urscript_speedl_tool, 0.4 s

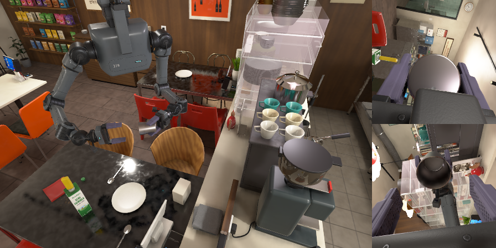R -362 731 832, 98 0 18, 0 100 0, 93. L -210 729 855, -57 0 -82, 0 -100 0, 61. Base. Camera 1212, -2 63 77, 100 3 0

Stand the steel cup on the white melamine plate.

speedl(in_tool([-0.005, -0.002, 0.043, 0.00, 0.00, 0.00]), a=5) # right
rq_move(2) # right
speedl(in_tool([0.000, 0.000, 0.000, 0.00, 0.00, 0.00]), a=5) # left
rq_move(107) # left
set_base([0.000, 0.000, 0.000])
